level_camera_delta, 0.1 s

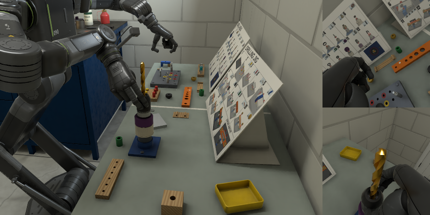R -63 359 741, 46 88 8, 17 0 -99, 37, tips 15 20 124, 24 72 125, 6 71 125, -11 43 56, -22 41 51. L 11 363 1262, 0 100 -1, -99 0 14, 33, tips 15 -14 108, 16 -80 109, 6 -44 74, -10 -41 66, -22 -40 60. Base. Camera 1334, 0 46 89, 100 1 0

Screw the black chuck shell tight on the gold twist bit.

R500501499500495500499t500499500i500501500m500501500r500500500l501499501 L500500500500500500501t500500500i500500500m500500500r500500499l500500500 B500500500
